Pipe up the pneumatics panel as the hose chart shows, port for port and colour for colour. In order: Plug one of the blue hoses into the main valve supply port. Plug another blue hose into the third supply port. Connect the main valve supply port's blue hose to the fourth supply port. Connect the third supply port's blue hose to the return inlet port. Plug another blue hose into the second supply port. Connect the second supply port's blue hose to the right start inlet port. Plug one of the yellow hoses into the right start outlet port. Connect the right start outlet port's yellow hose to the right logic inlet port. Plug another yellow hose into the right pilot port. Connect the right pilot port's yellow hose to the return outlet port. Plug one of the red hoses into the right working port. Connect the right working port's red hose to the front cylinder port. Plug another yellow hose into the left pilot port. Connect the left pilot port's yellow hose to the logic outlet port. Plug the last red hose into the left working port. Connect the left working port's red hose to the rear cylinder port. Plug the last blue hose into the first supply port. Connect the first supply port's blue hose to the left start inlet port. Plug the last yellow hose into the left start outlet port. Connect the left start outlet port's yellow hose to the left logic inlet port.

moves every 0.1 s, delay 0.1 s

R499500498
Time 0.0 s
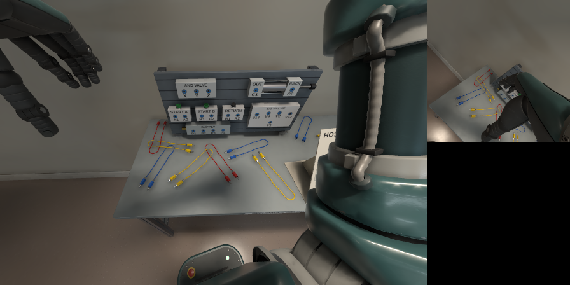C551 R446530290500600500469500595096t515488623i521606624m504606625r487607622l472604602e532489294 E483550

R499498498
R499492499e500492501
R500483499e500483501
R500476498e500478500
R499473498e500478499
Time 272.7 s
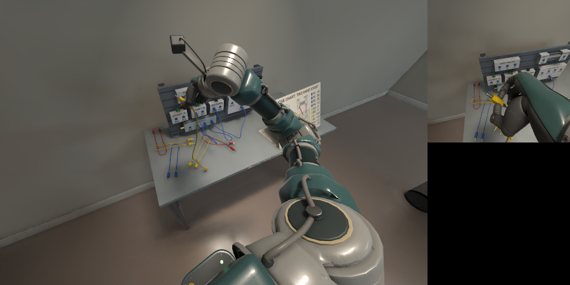C549 R477571347440580504508501600002t519535605i519559608m506545562r490543556l478542550e569584321 E467548

R531542512500513496500
R534544513500515496500
R535544514500515496500
R535544514499515496500
R534544515499516495500t500504499i501494498e526488481
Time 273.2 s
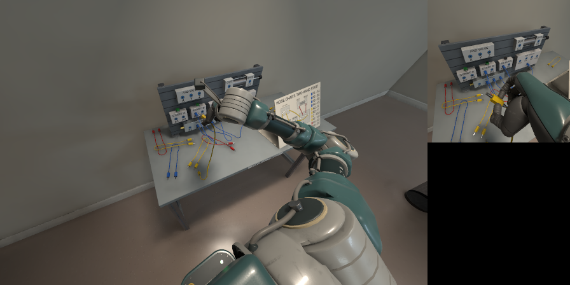C549 R495595355449584518533500594002t519535605i519559608m506545562r490543556l478542550e588583308 E467548

R529543521498517496500i501494497e512499488
R520540529497518497500t500505498e495516497
R505535539495520499500t500507497i501493496e472533509
R491527547494520501500t500508496i501492495
R482523550494520503500t501509496i502491495
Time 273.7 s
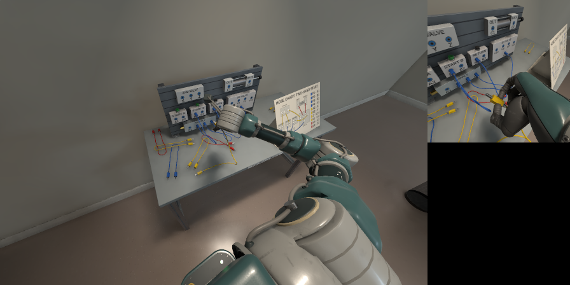C549 R503615374459587527562505578002t519535605i518558608m506545562r490543556l478542550e580593309 E467548

R480521550495519503500t501510495i502490494
R480520549496519503500
R480519548496519503500i501489494
R481518545497516503500t501510496
R482517540498513503500
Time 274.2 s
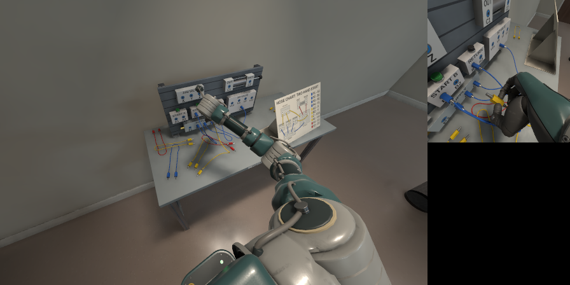C549 R494627400464588532584515553002t519535605i518558608m506545562r490543556l478542550e551602318 E467548

R484514533499509502500
R485512527500506501500
R487509522501504500500
R489507516
R493502508501501501500
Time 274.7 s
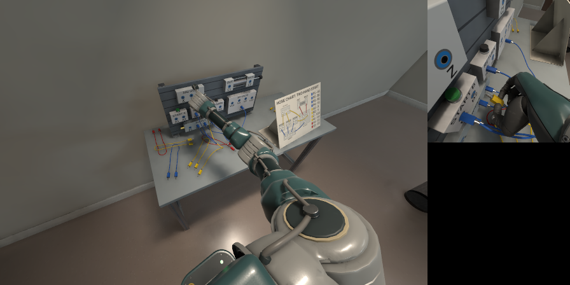C549 R488634413467588535589517543002t519535605i518558608m506545562r490543556l478542550e537600322 E467548

hold
Rt500507498i501492496
Rt500504499i501495497
hold
hold
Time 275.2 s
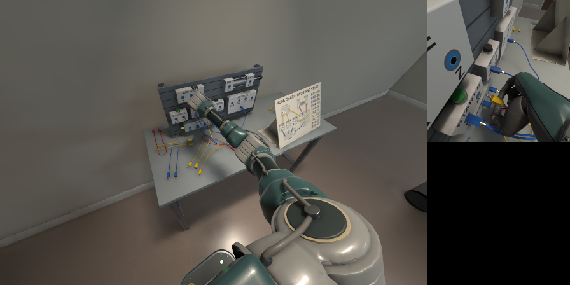C549 R487634415466587535589517543002t518534606i518558608m506545562r490543556l478542550e534599323 E467548

R499498499
hold
hold
R500499499
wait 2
R504498489
R509497478500500499500
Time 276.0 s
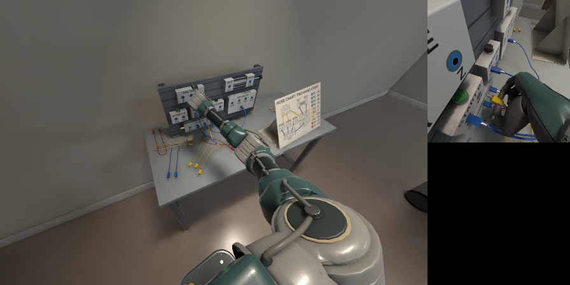C549 R488634414466587535589517543002t518534606i518559608m506545562r490543556l478542550e535599322 E467548

R515496468
R518496461501500499500t500506498i501493497
R522497453500500498500t500507497i501492496e541512484
R525499448500500498500t501508496i502491495e545510482
R527502446500500498500t501509495i502490494e546508478
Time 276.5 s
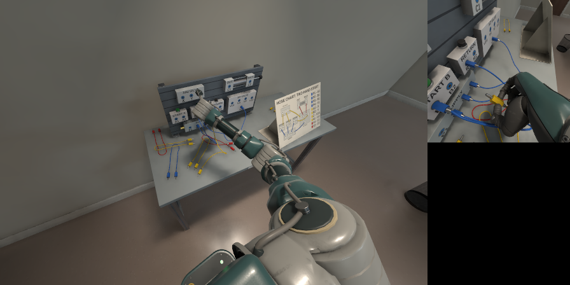C549 R496632396468588536589515543002t518534606i518558608m506545562r490543556l478542550e549605317 E467548

R528507446t501510495i502489494e545507475
R529513448500500498500e544504473
R530520452500500497500e543501472
R530531463500500496500e538499473
R529541476500500496500e530499476
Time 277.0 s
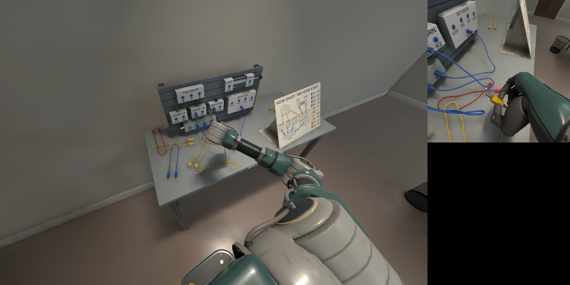C549 R513641369472588537590511543002t518535606i518558608m506545562r490543556l478542550e576608301 E467548

R524549492501500495500t500509496i502491494e517503482
R518550507501500495500t500505498i501494496e503507489
R509544518501500495500i501494497e490510497
R502535525501500496500t500506498i501493496e483510504
R496525527501500497500t500507497i501492495
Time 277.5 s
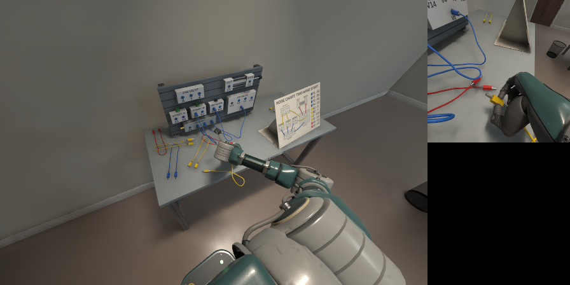C549 R521665374479590539590503543002t518534606i518558608m506545562r490543556l478542550e576612297 E467548

R495518525501500498500t500508497i502491495
R496514517501500498500t501510496i502490494
R497512509501500498500t501511495i502489493
R498506503t501509496i502490494
R499501501t500505498i501493496
